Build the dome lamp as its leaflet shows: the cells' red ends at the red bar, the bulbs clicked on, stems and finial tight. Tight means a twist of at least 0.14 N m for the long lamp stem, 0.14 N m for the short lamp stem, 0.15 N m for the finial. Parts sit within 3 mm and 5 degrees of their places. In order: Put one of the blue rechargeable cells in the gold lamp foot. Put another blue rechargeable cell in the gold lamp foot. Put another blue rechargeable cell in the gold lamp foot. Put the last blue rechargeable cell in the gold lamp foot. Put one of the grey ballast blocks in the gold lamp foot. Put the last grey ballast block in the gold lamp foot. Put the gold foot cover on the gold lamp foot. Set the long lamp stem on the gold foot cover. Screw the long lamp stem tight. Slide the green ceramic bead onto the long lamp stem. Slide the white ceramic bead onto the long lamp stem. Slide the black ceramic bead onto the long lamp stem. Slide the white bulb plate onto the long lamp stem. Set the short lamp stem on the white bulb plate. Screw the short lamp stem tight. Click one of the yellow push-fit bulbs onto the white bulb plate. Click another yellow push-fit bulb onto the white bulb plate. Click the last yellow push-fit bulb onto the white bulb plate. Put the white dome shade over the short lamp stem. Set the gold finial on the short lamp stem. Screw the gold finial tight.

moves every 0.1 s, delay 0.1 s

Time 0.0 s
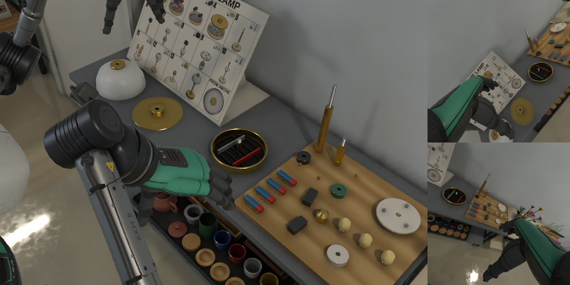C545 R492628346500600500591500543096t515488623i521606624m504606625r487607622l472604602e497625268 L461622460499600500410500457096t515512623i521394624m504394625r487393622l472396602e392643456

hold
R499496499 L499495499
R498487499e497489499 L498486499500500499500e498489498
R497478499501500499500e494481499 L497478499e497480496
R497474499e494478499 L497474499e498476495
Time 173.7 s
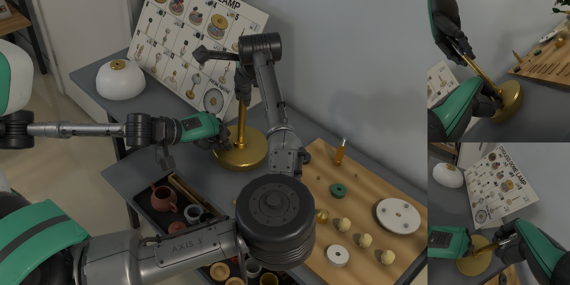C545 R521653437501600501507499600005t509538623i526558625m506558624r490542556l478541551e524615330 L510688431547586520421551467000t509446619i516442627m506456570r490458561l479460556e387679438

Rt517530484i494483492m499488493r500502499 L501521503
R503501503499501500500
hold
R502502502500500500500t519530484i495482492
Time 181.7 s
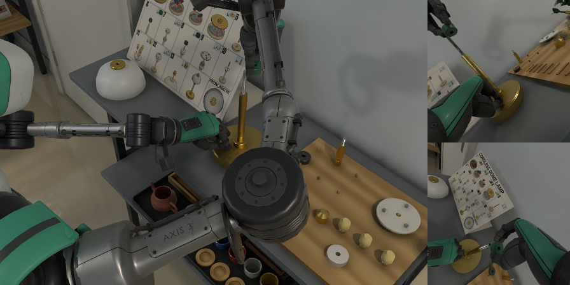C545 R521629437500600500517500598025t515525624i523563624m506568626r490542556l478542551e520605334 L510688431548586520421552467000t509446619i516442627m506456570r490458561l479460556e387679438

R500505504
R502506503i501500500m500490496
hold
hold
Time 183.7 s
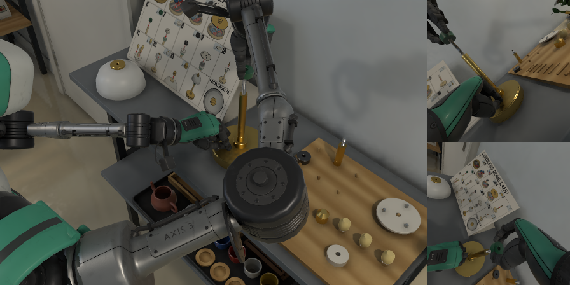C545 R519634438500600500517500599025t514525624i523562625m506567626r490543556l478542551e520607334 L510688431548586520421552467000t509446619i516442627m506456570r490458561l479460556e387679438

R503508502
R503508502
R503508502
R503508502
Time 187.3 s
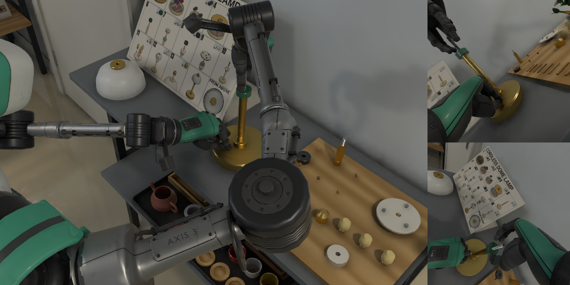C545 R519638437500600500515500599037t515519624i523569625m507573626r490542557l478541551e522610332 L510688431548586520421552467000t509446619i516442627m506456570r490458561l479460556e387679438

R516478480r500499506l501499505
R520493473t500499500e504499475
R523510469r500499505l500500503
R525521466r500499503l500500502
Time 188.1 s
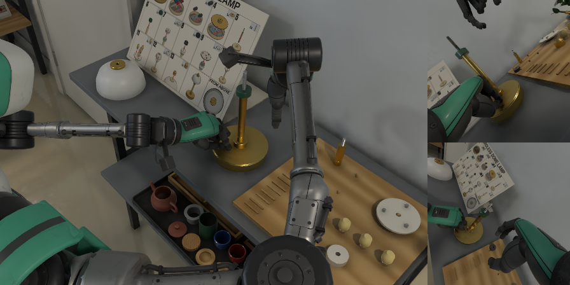C545 R536642411501600500516500599052t515513624i524580626m507581626r490540566l478540558e525615309 L510688431548586520421552467000t509446619i516442627m506456570r490458561l479460556e387679438

R525530466e495513466
R524530465500500501500l500499501e493513467
R524530465
R525529465
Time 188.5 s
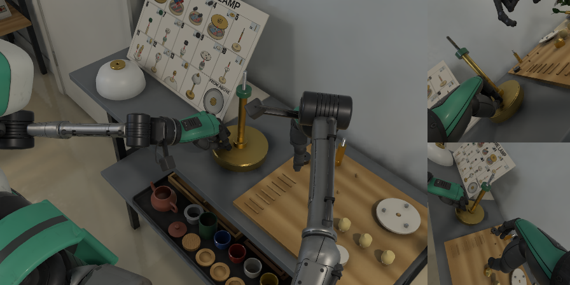C545 R547656392501600501516499599052t515513624i524580626m507581626r490540566l479539559e522624290 L510688431548586520421552467000t509446619i516442627m506456570r490458561l479460556e387679438

R525530465499500501500
R524530465
R524530465
R524530466
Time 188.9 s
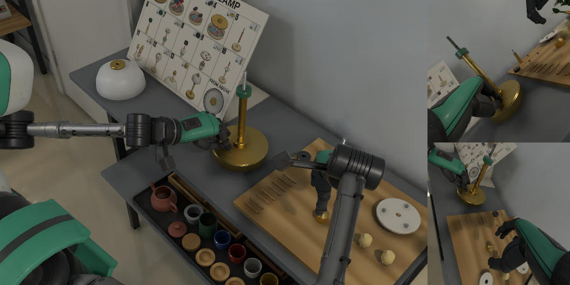C545 R557668376500600500516500599052t515513624i524580626m507581626r490540566l479539560e517628279 L510688431548586520421552467000t509446619i516442627m506456570r490458561l479460556e387679438

R523531469499501500500
R518531475
R514528482
R509521491
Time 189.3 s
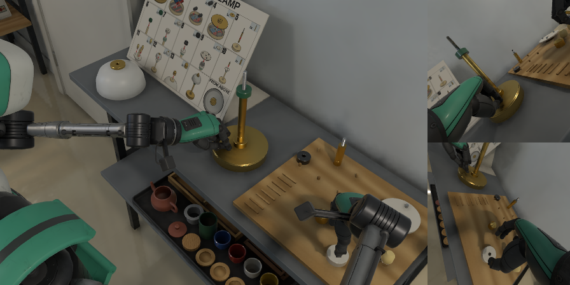C545 R564679365500600500517500599052t515513624i524580626m507581626r490540566l479539560e514630275 L510688431548586520421552467000t509446619i516442627m506456570r490458561l479460556e387679438

R505514497
R502508500
hold
hold
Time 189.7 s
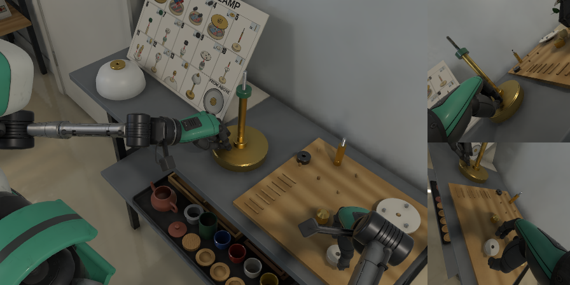C545 R565684363500600500517500599052t515513624i524580626m507581626r490540566l479539560e514631274 L510688431548586520421552467000t509446619i516442627m506456570r490458561l479460556e387679438

hold
hold
hold
hold
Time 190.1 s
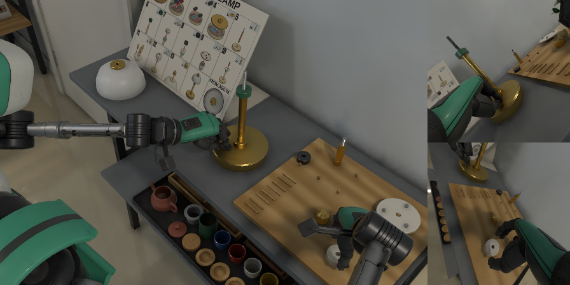C545 R565684363500600499517500599052t515513624i524580626m507581626r490540566l479539560e514631274 L510688431548586520421552467000t509446619i516442627m506456570r490458561l479460556e387679438

R502504503t500505500i500494500m500494500
R502507503500500501500
R502510502t500505500m500494500
R502511502t500504500i500494500m500494500
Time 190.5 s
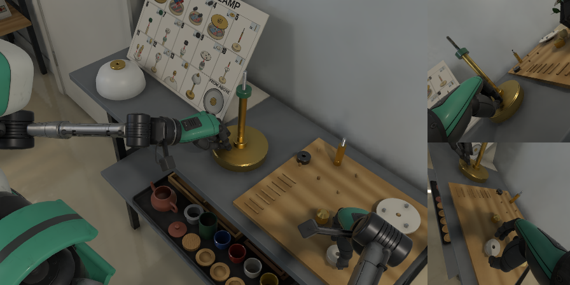C545 R565686363500600500517500599043t515517625i524575626m507575626r490540566l479539560e514631274 L510688431548586520421552467000t509446619i516442627m506456570r490458561l479460556e387679438

R502510502t500504500i500493500m500494500
R502508502t500504500i500493500m500494500
R502506502500500500500t500502499i499498499m500498499
Rt501507499i499497499m500498499r500500499l500501499
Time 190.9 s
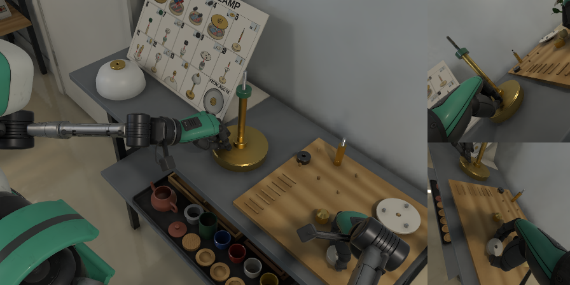C545 R565688363500600500517500599037t515519625i524570626m507570626r490540566l479539560e514631274 L510688431548586520421552467000t509446619i516442627m506456570r490458561l479460556e387679438

Rt501512498i499496499m500496498r500500497l501500497
Rt501513498i499494499
Rt501513498m499494499r500500497l501501497
R502502502i499493499r500500497l501501497
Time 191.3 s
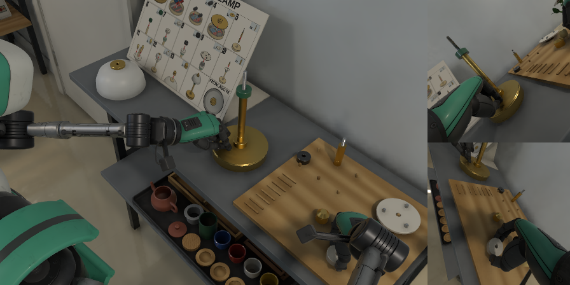C545 R565689363500600500517500599036t515520624i524570626m507570625r490540563l479539557e514631274 L510688431548586520421552467000t509446619i516442627m506456570r490458561l479460556e387679438

R502499502
R501495503m500495498r500500497l500500498
R499488507t501509499i500495499m500496499r500500497l500500498
R495481513l500500498
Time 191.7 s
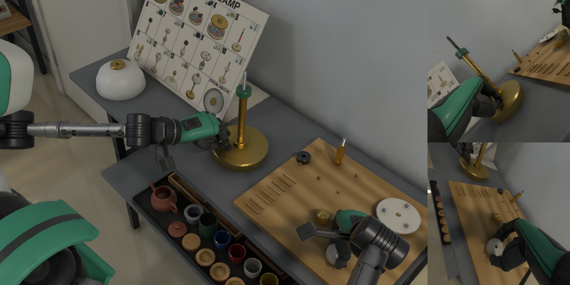C545 R564686364500600500517500599036t515520624i524570626m506570626r490540560l479540554e514631274 L510688431548586520421552467000t509446619i516442627m506456570r490458561l479460556e387679438

R489476523r500501498l500501498
R485473532
R482472537
R480472540r500501499l500501499
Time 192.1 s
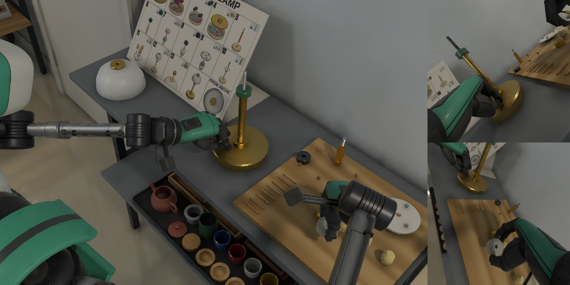C545 R558675374500600500517500599036t515519625i524570626m506570626r490541558l479541552e516630277 L510688431548586520421552467000t509446619i516442627m506456570r490458561l479460556e387679438

R479472541e513489523
R479472541e511486524
R479471541r499501499
R479473541
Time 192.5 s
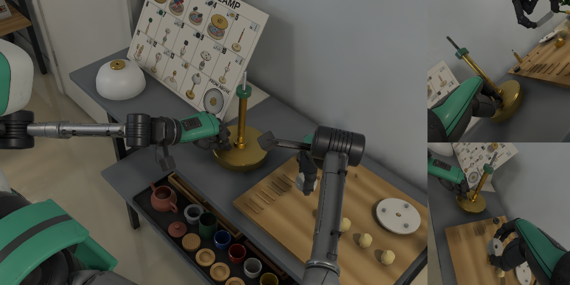C545 R548662391500600500517500599036t515519625i524570626m506570626r490542557l478542551e521626287 L510688431548586520421552467000t509446619i516442627m506456570r490458561l479460556e387679438

R479472541
R479472540
R479472541
R479472541e501480537 Le499503498
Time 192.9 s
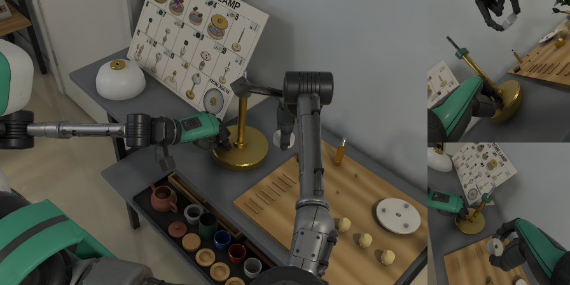C545 R536647410500600500517500599036t515519625i524570626m506570626r490542556l478542551e525618306 L510688431548586520421552467000t509446619i516442627m506456570r490458561l479460556e387679438

R479473541e498478536
R480472541
R480473541
R480476539
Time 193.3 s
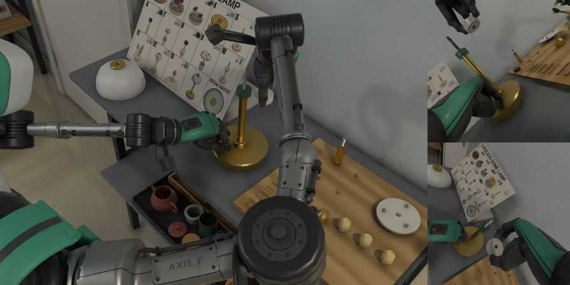C545 R528636425499600500517500599036t515519625i524570626m506570626r490542556l478542551e524611319 L510688431548586520421552467000t509446619i516442627m506456570r490458561l479460556e387679438

R483483533
R488490527i499495499r500501500
R494498517
R499504508
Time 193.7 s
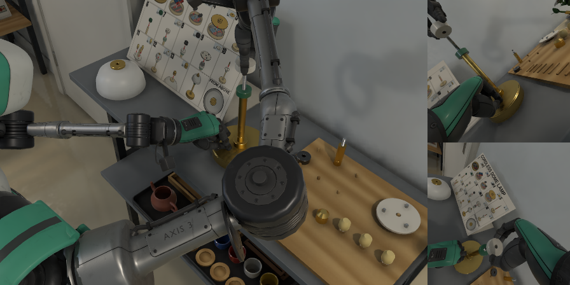C545 R520628438499600500517500599036t515519625i524570626m506570626r490543556l478542551e520606334 L510688431548586520421552467000t509446619i516442627m506456570r490458561l479460556e387679438

R502504504
hold
hold
hold
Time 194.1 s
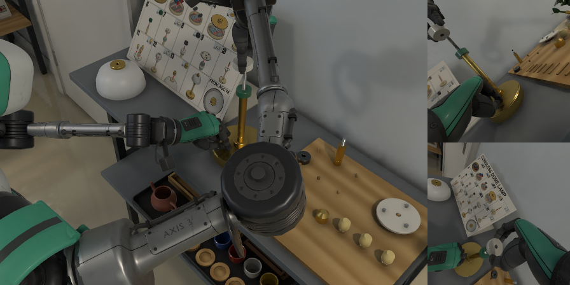C545 R519629439499600500517500599036t515519625i524570626m506570626r490543556l478542551e520606335 L510688431548586520421552467000t509446619i516442627m506456570r490458561l479460556e387679438

hold
R503502502500500500500
hold
hold
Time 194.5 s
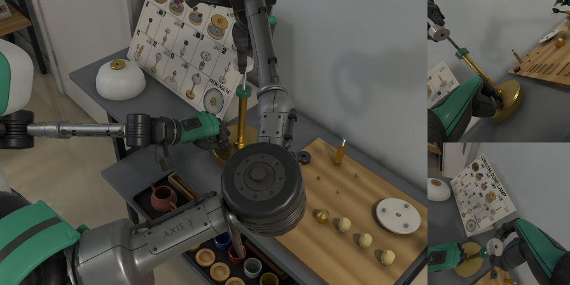C545 R519629439500600500517500599036t515519625i524570626m506570626r490543556l478542551e520606335 L510688431548586520421552467000t509446619i516442627m506456570r490458561l479460556e387679438

hold
hold
hold
hold
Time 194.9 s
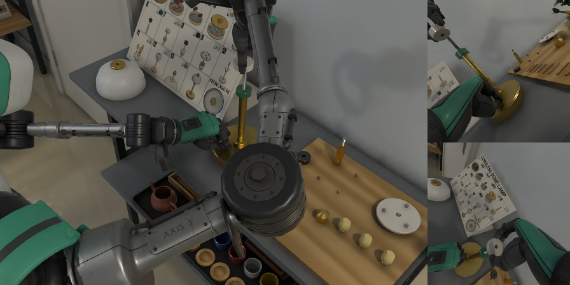C545 R519629439500600500517500599036t515519625i524570626m506570626r490543556l478542551e520606335 L510688431548586520421552467000t509446619i516442627m506456570r490458561l479460556e387679438

R504502502
R505503501
R505503500
R505503500
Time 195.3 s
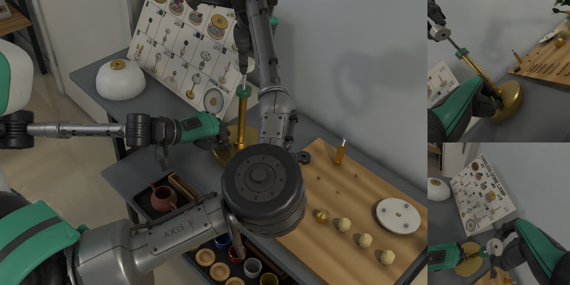C545 R520629438500600500517500599036t515519625i524570626m506570626r490543556l478542551e520606335 L510688431548586520421552467000t509446619i516442627m506456570r490458561l479460556e387679438

R505504501
R504506502
R503508502e500498498
R502508502e500498497
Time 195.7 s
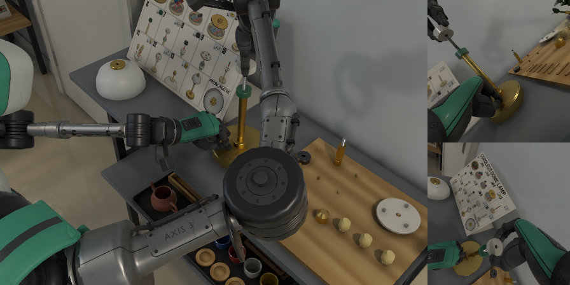C545 R521631438500600500517500599036t515519625i524570626m506570626r490543556l478542551e520606334 L510688431548586520421552467000t509446619i516442627m506456570r490458561l479460556e387679438

R502507502e501502499
R503508502e501502500
R503508502e501502499
R502507502
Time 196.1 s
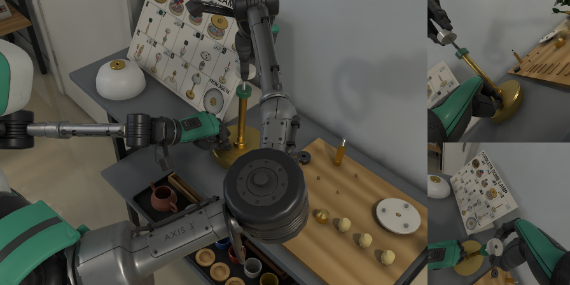C545 R521633438500600500517500599036t515519625i524570626m506570626r490543556l478542551e520607333 L510688431548586520421552467000t509446619i516442627m506456570r490458561l479460556e387679438

R502507502
R503507502
R503508502
R502508502
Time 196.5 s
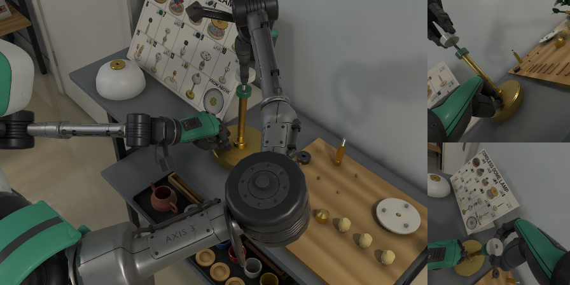C545 R521636438500600500517500599036t515519625i524570626m506570626r490543556l478542551e521608333 L510688431548586520421552467000t509446619i516442627m506456570r490458561l479460556e387679438

R502507502
R503507502
R503507502
R502508502
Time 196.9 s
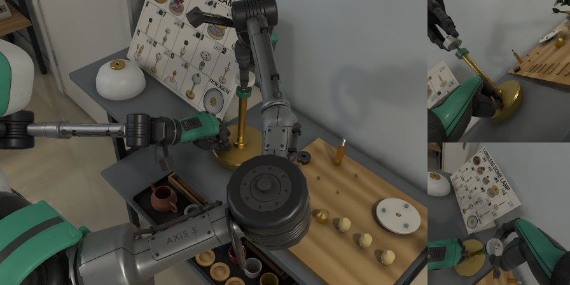C545 R521638438500600500517500599036t515519625i524570626m506570626r490543556l478542551e521609332 L510688431548586520421552467000t509446619i516442627m506456570r490458561l479460556e387679438

R502508502
R503508502
R503508502
R503508502
